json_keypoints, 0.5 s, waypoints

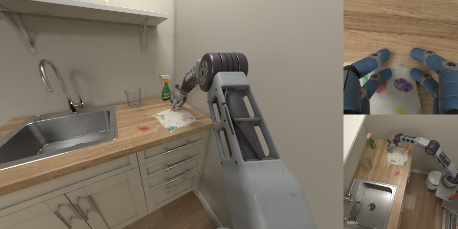R 1131 -71 941, 52 18 -83, 32 -95 0, 30, tips 18 -23 147, 18 23 147, -18 23 147, -18 -23 147. Base. Head -14 28. Camera 332 167 1294, 86 -22 -47, -25 -97 0
{"arm": {"points": [1067.8, -93.0, 1041.1, 1122.7, -47.6, 941.4, 1138.8, -94.6, 941.2], "thumb": [18.4, -22.8, 146.9], "index": [18.4, 23.0, 146.7], "middle": [-18.4, 23.0, 146.7], "ring": [-18.4, -23.0, 146.7]}, "base": [0.0, 0.0, 0.000], "head": [-0.249, 0.486]}

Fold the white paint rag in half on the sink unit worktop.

{"arm": {"points": [1067.2, -93.1, 1034.7, 1122.6, -47.6, 935.3, 1138.8, -95.0, 935.2], "index": [18.4, 23.3, 146.8], "middle": [-18.4, 23.3, 146.8], "ring": [-18.4, -23.3, 146.8]}, "base": [0.0, 0.2, 0.000], "head": [-0.251, 0.487]}
